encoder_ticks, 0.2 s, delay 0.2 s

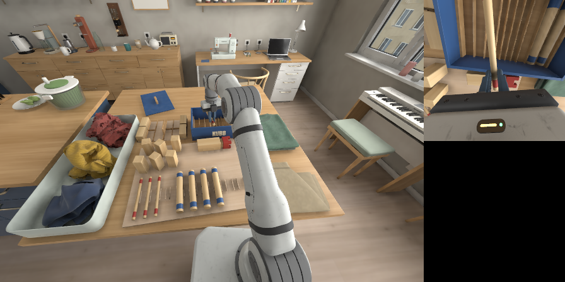R joints -16 50 60 0 74 -5, 712 189 994, -6 -2 -100, 36 -93 0, 13. Torso joints 509. Base. Head 3 46. Camera 4 154 1542, 70 3 -72, 5 -100 0
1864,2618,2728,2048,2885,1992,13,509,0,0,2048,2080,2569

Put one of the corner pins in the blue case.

1895,2697,2587,2047,2946,2097,0,509,0,0,2048,2079,2569
